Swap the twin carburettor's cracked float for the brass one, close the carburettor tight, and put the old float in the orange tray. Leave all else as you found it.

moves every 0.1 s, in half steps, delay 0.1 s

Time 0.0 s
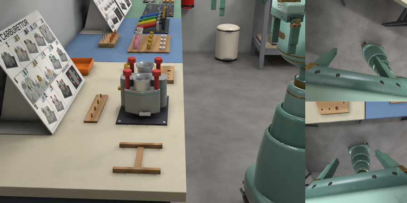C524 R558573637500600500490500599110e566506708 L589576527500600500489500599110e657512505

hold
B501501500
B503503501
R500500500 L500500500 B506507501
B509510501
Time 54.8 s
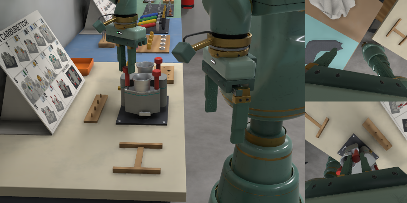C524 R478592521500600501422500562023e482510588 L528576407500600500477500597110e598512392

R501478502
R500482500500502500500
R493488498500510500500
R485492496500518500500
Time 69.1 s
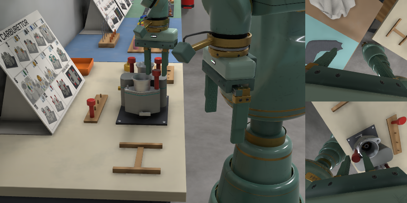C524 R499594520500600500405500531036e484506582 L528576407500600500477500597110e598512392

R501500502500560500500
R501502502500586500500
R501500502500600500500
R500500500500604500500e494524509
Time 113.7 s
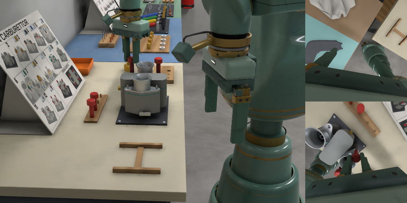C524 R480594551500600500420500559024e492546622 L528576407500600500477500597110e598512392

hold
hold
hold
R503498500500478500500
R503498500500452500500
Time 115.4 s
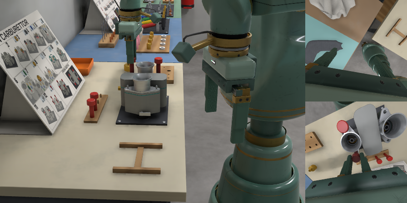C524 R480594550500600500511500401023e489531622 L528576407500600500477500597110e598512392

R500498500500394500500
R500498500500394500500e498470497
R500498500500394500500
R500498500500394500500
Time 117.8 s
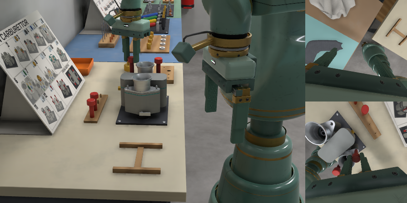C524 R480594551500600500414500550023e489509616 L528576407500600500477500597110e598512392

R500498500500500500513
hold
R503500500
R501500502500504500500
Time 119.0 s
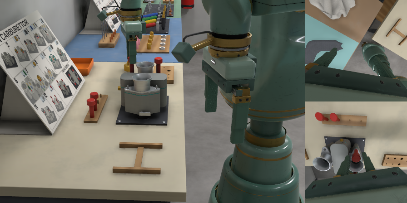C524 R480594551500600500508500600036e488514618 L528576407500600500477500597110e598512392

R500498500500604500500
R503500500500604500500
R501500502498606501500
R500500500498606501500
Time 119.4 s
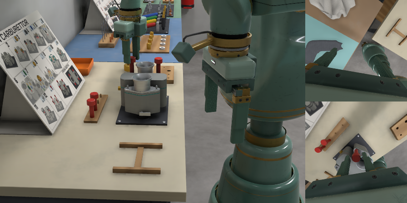C524 R481594550500600500570500571036e489518619 L528576407500600500477500597110e598512392

R500500500500606500500
R501500502500604500500
R501500502500604500500
R502500499500606500500
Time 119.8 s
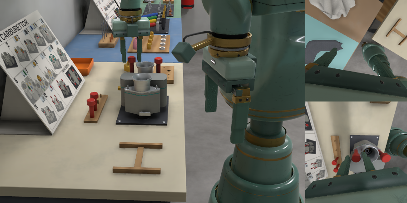C524 R480594550500600500600500499036e489522621 L528576407500600500477500597110e598512392

R500500500500606500500
R500500500500604500500
R500500500500604500500
R501500502500606500500e502514503
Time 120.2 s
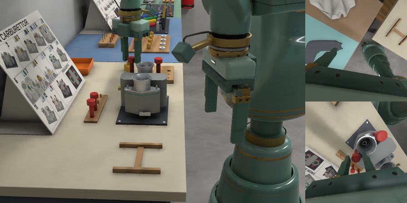C524 R480594550500600500569500428036e489527621 L528576407500600500477500597110e598512392

R501500502501606502500
R500500500501606502500
R500500500500604500500
R500498500500604500500
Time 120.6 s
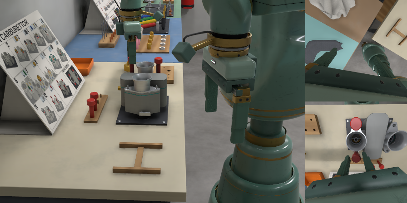C524 R480594550500600500496500400036e490531622 L528576407500600500477500597110e598512392

R501500502500606500500
R503500500500606500500
R503500500500604500500
R500500500500604500500
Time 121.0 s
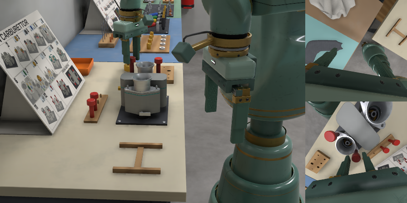C524 R480594550500600500426500433036e490537622 L528576407500600500477500597110e598512392

R500500500500606500500
R500498500500606500500
R501498502500604500500
R501500502500602500500
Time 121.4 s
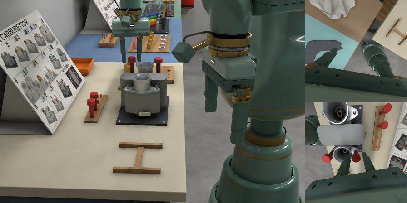C524 R480594551500600500401500516036e491543622 L528576407500600500477500597110e598512392

R502500499500584500500
R502500499500560500500
R500500500500530500500
R500500500500508500500
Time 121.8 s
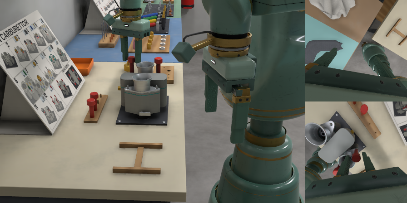C524 R480594551500600500419500558036e492546622 L528576407500600500477500597110e598512392

hold
R501498502500500500493
hold
R500500500500500500493
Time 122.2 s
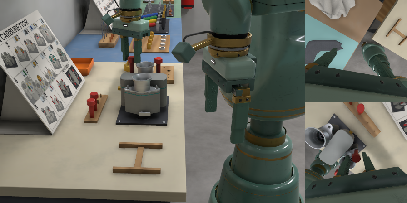C524 R480594551500600500420500560029e492546622 L528576407500600500477500597110e598512392

hold
R500500500500500500493
hold
R500500500500500500493
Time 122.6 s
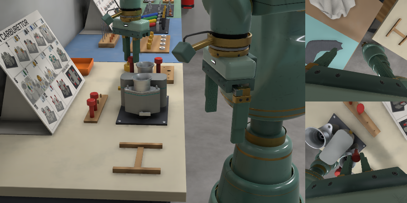C524 R480594551500600500420500560024e492546622 L528576407500600500477500597110e598512392

R500500500500500500504
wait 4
R500500500500478500500
R500500500500452500500
R500500500500424500500
R500500500500404500500
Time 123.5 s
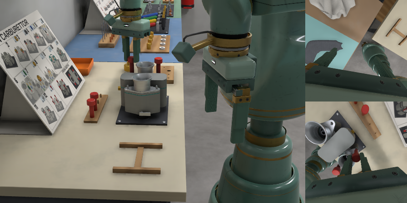C524 R480594551500600500408500538024e492544622 L528576407500600500477500597110e598512392

R502500499500396500500
R502500499500396500500
R502500499500396500500e494468499
R503500500500394500500
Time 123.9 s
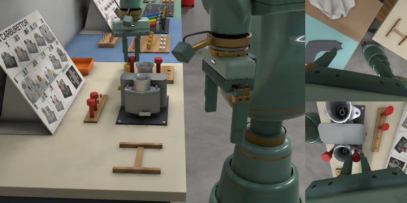C524 R480594551500600500407500462024e490538622 L528576407500600500477500597110e598512392

R503500500500394500500
R501500502501394502500
R502500499500394500500
R502500499500396500500
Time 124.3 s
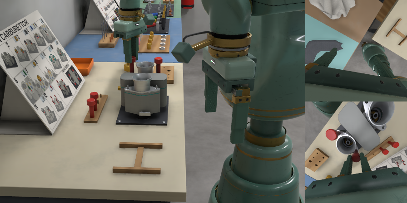C524 R480594550500600500463500407024e490532622 L528576407500600500477500597110e598512392

R502500499500396500500
R503500500500394500500
R503500500500394500500
R503500500500394500500
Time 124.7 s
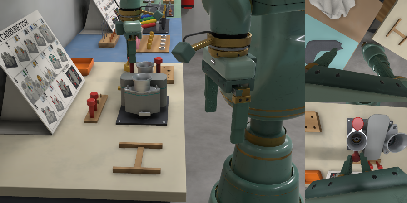C524 R480594550500600500541500409024e489527621 L528576407500600500477500597110e598512392

R501500502500394500500
R501502502500396500500
R501500502500396500500
R501500502500394500500
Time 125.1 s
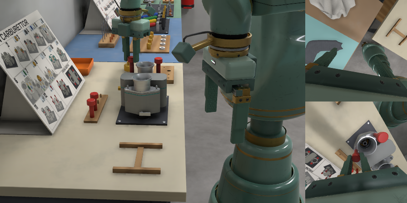C524 R480594550500600500594500465024e489523621 L528576407500600500477500597110e598512392

R501500502500394500500
R501500502500394500500
R501500502500394500500
R501500502500396500500e500474493
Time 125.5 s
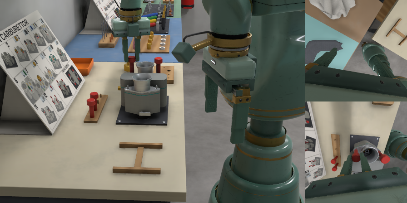C524 R480594550500600500590500543024e489519620 L528576407500600500477500597110e598512392

R501500502500396500500
R501500502500394500500
R501500502500394500500
R501500502500394500500
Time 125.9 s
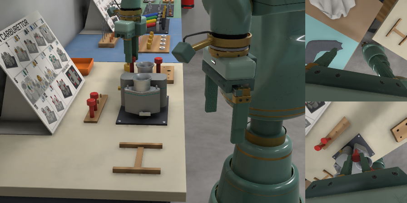C524 R480594551500600500532500595024e489514618 L528576407500600500477500597110e598512392

R501500502500394500500
R501500502500394500500
R500500500500396500500
R500500500500398500500
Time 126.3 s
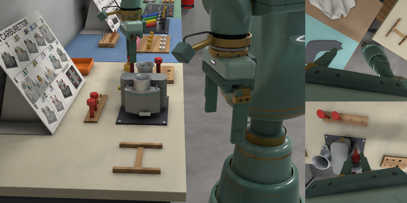C524 R480594551500600500455500589024e489510617 L528576407500600500477500597110e598512392

R500500500500416500500
R501500502500440500500
R501500502500468500500
hold
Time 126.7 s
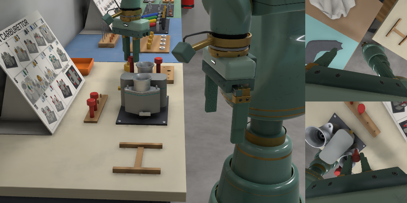C524 R480594551500600500414500552024e489508616 L528576407500600500477500597110e598512392

hold
R501500502500500500514
R501500502500500500512
hold
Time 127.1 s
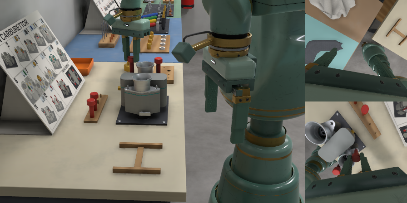C524 R480594551500600500414500550036e489509616 L528576407500600500477500597110e598512392

hold
R502500499500504500500
R502500499500522500500
R500498500500546500500
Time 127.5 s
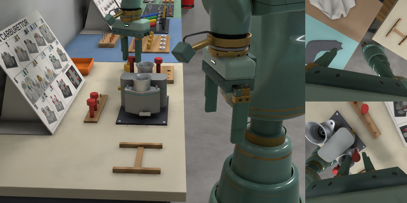C524 R480594551500600500415500553036e489509616 L528576407500600500477500597110e598512392

R500498500500574500500
R500500500500594500500
R500500500500604500500
R501500502500606500500
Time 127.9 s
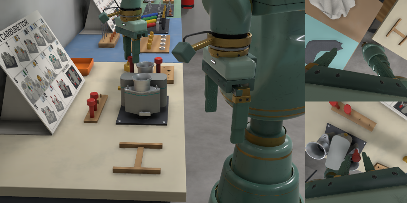C524 R480594551501600500459500591036e489512617 L528576407500600500477500597110e598512392

R501500502500604500500
R500498500500604500500
R500500500500606500500
R500500500500606500500
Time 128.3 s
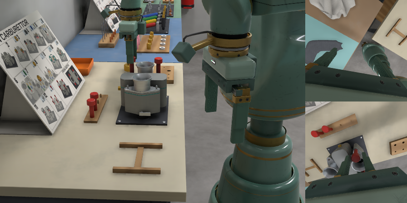C524 R480594551501600500537500593036e489516619 L528576407500600500477500597110e598512392

R500500500500606500500e500512503
R501500502500606500500
R500498500500604500500
R500498500501604502500
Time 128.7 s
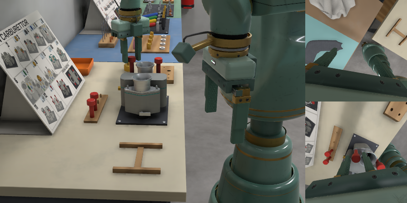C524 R480594551501600500593499538036e489519620 L528576407500600500477500597110e598512392

R502500499501606502500
R503500500500606500500
R501500502500606500500
R500500500500604500500
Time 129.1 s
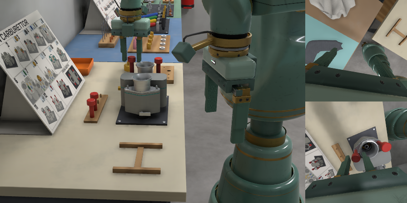C524 R480594550500600500592500460036e489524621 L528576407500600500477500597110e598512392

R500500500500604500500
R500500500501606502500
R502500499501606502500
R502500499498604501500
